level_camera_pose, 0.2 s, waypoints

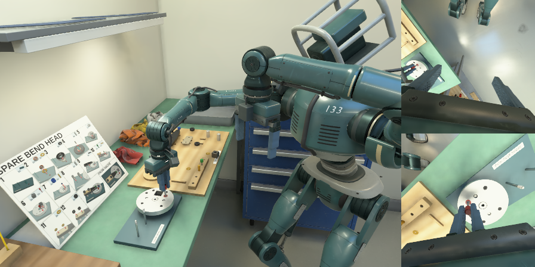R -147 572 792, 1 100 -1, -63 0 -78, 12. L 126 335 632, 0 100 0, 53 0 -85, 110. Base. Camera 662, -2 43 90, 100 4 0
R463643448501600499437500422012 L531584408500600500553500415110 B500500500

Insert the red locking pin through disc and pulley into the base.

R463644448501600499437500422000
